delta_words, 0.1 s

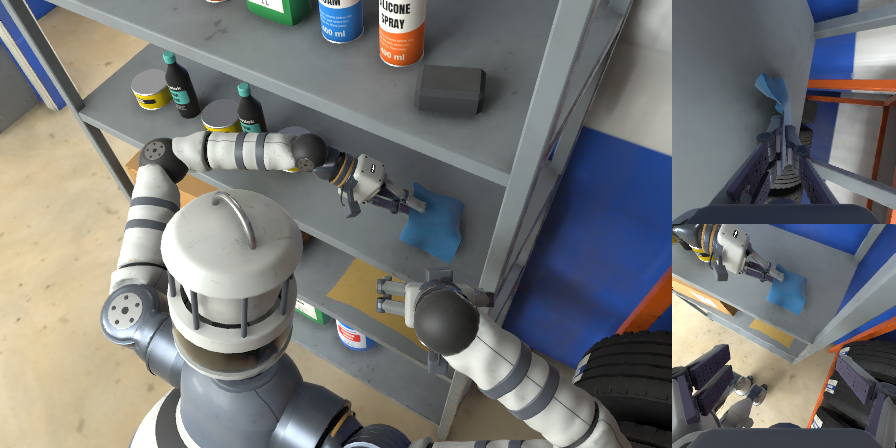R 86 755 387, 5 82 57, 100 0 -8, 120. L 86 876 632, 83 53 -18, 52 -85 -12, 3. Camera 1836, -6 82 56, 100 7 0

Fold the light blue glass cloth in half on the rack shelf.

R right 0 tipaway 0 L left 21 down 17 away 5 tipnear 1 tipright 3 open 3
